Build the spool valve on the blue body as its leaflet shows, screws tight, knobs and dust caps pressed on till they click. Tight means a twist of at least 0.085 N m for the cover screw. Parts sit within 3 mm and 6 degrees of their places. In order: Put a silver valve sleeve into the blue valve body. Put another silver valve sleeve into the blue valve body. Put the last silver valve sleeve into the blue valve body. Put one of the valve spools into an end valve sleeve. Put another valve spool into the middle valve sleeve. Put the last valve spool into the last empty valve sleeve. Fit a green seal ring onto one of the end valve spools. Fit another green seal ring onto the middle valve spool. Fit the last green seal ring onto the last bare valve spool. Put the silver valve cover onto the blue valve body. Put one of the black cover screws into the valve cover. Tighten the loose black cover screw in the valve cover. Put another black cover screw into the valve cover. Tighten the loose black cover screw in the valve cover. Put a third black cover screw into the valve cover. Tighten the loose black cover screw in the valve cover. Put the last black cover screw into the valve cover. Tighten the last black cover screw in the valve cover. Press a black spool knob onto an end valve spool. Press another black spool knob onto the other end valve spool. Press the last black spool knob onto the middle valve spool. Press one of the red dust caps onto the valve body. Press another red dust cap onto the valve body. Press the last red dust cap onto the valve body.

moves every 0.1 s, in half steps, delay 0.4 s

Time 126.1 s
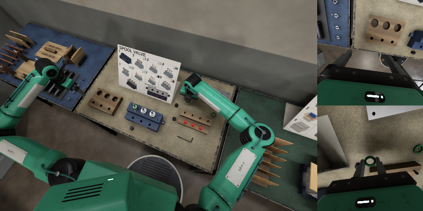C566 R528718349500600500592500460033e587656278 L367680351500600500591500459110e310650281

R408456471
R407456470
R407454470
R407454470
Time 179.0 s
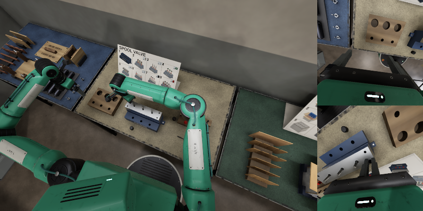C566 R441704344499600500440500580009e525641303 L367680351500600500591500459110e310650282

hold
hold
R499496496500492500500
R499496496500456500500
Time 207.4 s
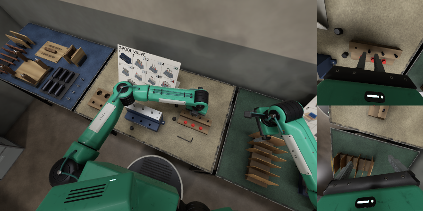C566 R600680292500600500499500600110e621643203 L539717324500600500591501459024e446659333

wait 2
R494496500 L496498501
R493496502 L493498502
hold
R496498501
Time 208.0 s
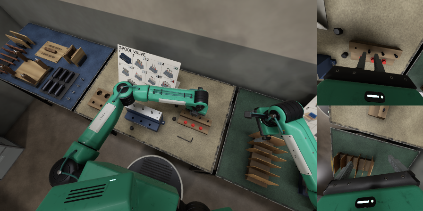C566 R600680292500600500499500600110e621643203 L539717324500600501591500459024e446659333

hold
hold
L496506499
L496516499498502499500
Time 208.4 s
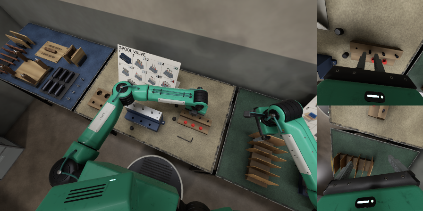C566 R600680292500600500499500600110e621643204 L539717325500600501591500459024e446659333

L496522499
L496524499
L496518499
L498510499
L498504499
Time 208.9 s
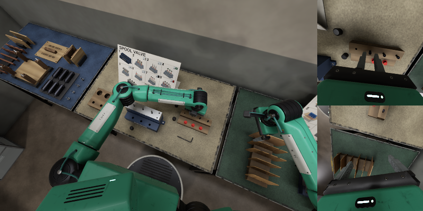C566 R600680292500600500499500600110e621643204 L538720325500600500591500459024e445661333

L496502499
hold
L498498499500500500476
L498498499
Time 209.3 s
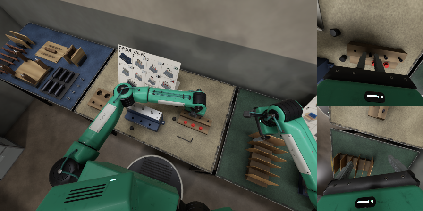C566 R600680292500600500499500600110e621643204 L538723325500600500591500459024e445662333

hold
hold
L496492499
L498482499
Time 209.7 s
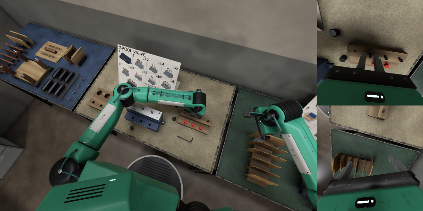C566 R600680292500600500499500600110e621643204 L538723325500600500591500459009e445663333

L498468499e506476500
L499454497e506470500
L499450497
L498458499
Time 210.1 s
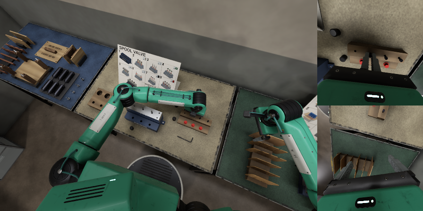C566 R600680292500600500499500600110e621643204 L538722325500600500591500459008e445662333

L496470499
L496482499
L499490497
L498494499
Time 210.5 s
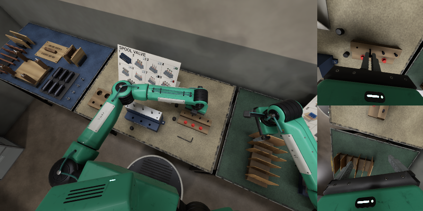C566 R600680292500600500499500600110e621643204 L538713325500600500591500459008e445656333

hold
hold
hold
L479488494501496498500
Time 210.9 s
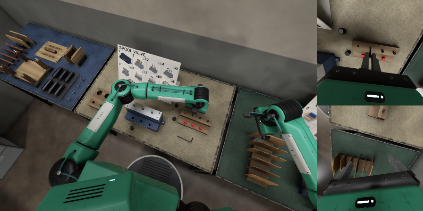C566 R600680292500600500499500600110e621643204 L538710325500600500591500459008e445655333

L455478490501492498500
L434468489500482500500
L423462489499472502500
L419460488499466502500e434480523
L421460484500464500500e438476518
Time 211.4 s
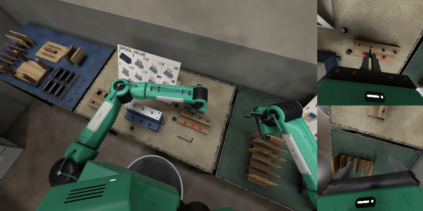C566 R600680292500600500499500600110e621643204 L534708324501600500592499461008e441654335

L421458484500462500500
L420456486499462502500
L422456487497464501500
L424456485497464501500
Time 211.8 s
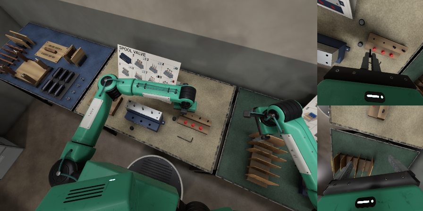C566 R600680292500600500499500600110e621643204 L518700322501600501599499483008e426650340

L424458485499462502500
L424458485500464500500
L428462487500470500500
L436472489499476502500e445482499
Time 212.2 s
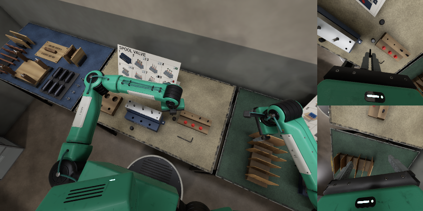C566 R600680292500600500499500600110e621643204 L502691319501600500599499510008e412646343

L451496493499484502500e460494498
L468518495e470508500
L484524496
L494518498500498500500
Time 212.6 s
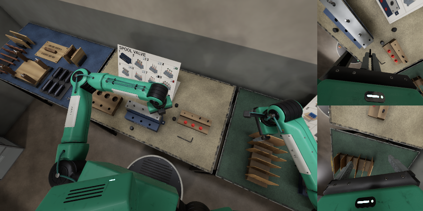C566 R599680292500600500499500600110e621643204 L487684316501600501595499532008e399642343

L499510497
L498504499
L496502499
hold
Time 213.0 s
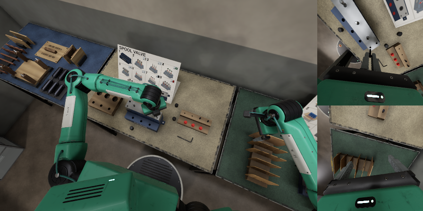C566 R600680292500600500499500600110e621643203 L483688316500600501593500536008e395644343

hold
L498498499
hold
L498502499
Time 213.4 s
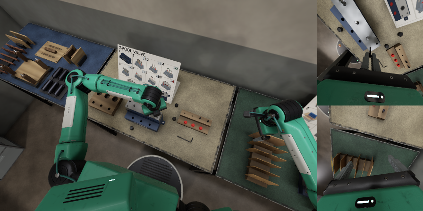C566 R600680292500600500499500600110e621643203 L483689316500600501593500536008e395644343

L498506499
L498512499498500499500
L499514497
L497514497
L497512497
L498510499
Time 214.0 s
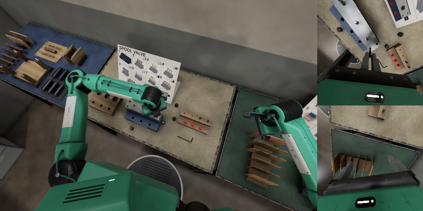C566 R600680292500600500499500600110e621643203 L484691316500600500593500536008e395645343

L498508499
L498504499
hold
hold
